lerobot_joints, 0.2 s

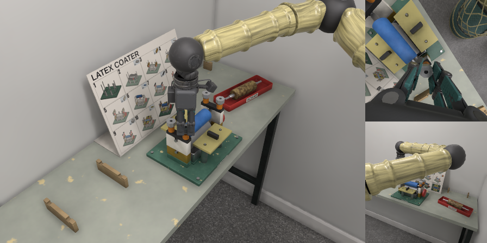R joints 111 57 72 110 -79 -86 -149, 693 -284 179, 0 0 -100, -35 94 0, 24. Torso joints 605. Base. Camera 432 397 792, 29 -72 -63, -93 -37 0
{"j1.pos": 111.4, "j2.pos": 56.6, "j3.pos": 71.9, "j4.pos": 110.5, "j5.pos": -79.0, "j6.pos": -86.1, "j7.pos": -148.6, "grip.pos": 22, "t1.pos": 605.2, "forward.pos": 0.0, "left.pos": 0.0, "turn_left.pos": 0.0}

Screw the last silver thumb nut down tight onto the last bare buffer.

{"j1.pos": 111.7, "j2.pos": 56.5, "j3.pos": 71.3, "j4.pos": 110.5, "j5.pos": -79.0, "j6.pos": -85.8, "j7.pos": -143.1, "grip.pos": 0, "t1.pos": 605.1, "forward.pos": 0.0, "left.pos": 0.0, "turn_left.pos": 0.0}
